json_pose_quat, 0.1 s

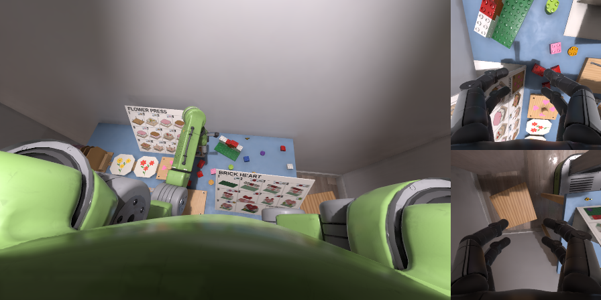R 102 -589 1031, -1 0 -100, 6 100 0, 57, tips 18 -36 147, 18 37 146, -18 36 146, -18 -37 146. L 434 160 943, 1 -1 -100, -100 -7 0, 58, tips 19 37 146, 18 -37 146, -18 -37 146, -18 36 147. Base. Camera 91 5 1672, 42 4 -91, 11 -99 0
{"right": {"position": [0.102, -0.589, 1.031], "rotation": [0.004, -0.032, -0.999, -0.001], "gripper": 0.057, "thumb": [0.018, -0.036, 0.147], "index": [0.018, 0.037, 0.146], "middle": [-0.018, 0.036, 0.146], "ring": [-0.018, -0.037, 0.146]}, "left": {"position": [0.434, 0.160, 0.943], "rotation": [0.003, 0.733, -0.680, 0.007], "gripper": 0.058, "thumb": [0.019, 0.037, 0.146], "index": [0.018, -0.037, 0.146], "middle": [-0.018, -0.037, 0.146], "ring": [-0.018, 0.036, 0.147]}, "base": [0.000, 0.000, 0.000]}

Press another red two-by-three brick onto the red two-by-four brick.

{"right": {"middle": [-0.018, 0.037, 0.146], "ring": [-0.018, -0.038, 0.146]}, "left": {"position": [0.413, 0.220, 0.942], "rotation": [0.002, 0.783, -0.622, -0.001], "index": [0.018, -0.036, 0.147], "ring": [-0.018, 0.036, 0.146]}}
